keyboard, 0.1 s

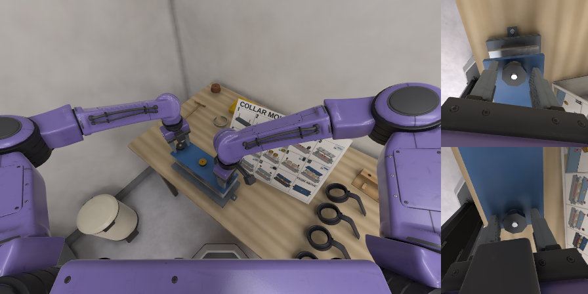R 24 575 264, 0 100 0, 61 0 79, 50. L -165 574 411, 0 100 0, 81 0 58, 50. Base. Head 0 55. Camera 1513, 0 82 57, 100 0 0

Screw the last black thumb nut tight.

R> q11 L> q11
